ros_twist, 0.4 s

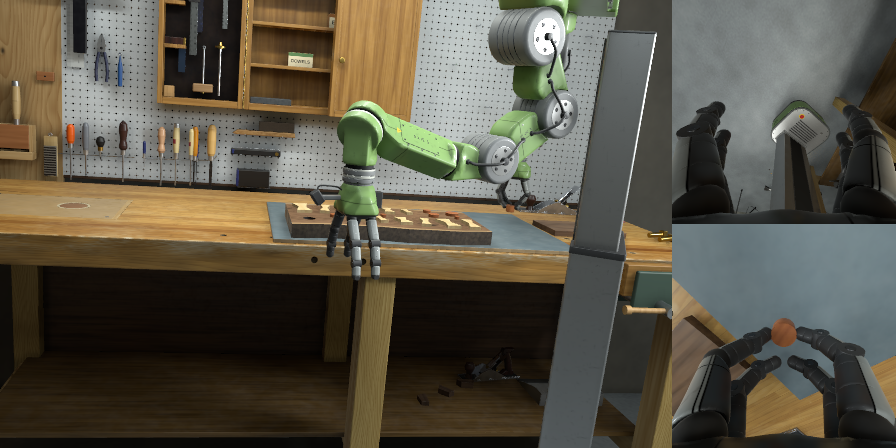R 154 -652 949, 0 -1 -100, 100 -9 0, 23, tips 19 -19 147, 18 20 146, -18 11 144, -18 -11 144. L 310 479 983, -1 0 -100, 65 -76 0, 126, tips 18 74 147, 18 -74 147, -18 -74 147, -18 74 147. Base. Camera -87 1599 1315, 35 -91 -22, -92 -38 8

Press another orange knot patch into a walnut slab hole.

right_twist: {linear: {x: 0.000, y: 0.001, z: 0.018}, angular: {x: 0.00, y: 0.00, z: 0.00}}
right_gripper: {position: 0.009}
right_thumb: {thumb_x: 0.000, thumb_y: 0.000, thumb_z: 0.000}
right_index: {index_x: 0.000, index_y: 0.000, index_z: 0.000}
right_middle: {middle_x: 0.000, middle_y: 0.000, middle_z: 0.000}
right_ring: {ring_x: 0.000, ring_y: 0.000, ring_z: 0.000}
left_twist: {linear: {x: 0.000, y: 0.000, z: 0.000}, angular: {x: 0.00, y: 0.00, z: 0.00}}
left_gripper: {position: 0.126}
left_thumb: {thumb_x: 0.000, thumb_y: 0.000, thumb_z: 0.000}
left_index: {index_x: 0.000, index_y: 0.000, index_z: 0.000}
left_middle: {middle_x: 0.000, middle_y: 0.000, middle_z: 0.000}
left_ring: {ring_x: 0.000, ring_y: 0.000, ring_z: 0.000}
cmd_vel: {linear: {x: 0.000, y: 0.000}, angular: {z: 0.000}}
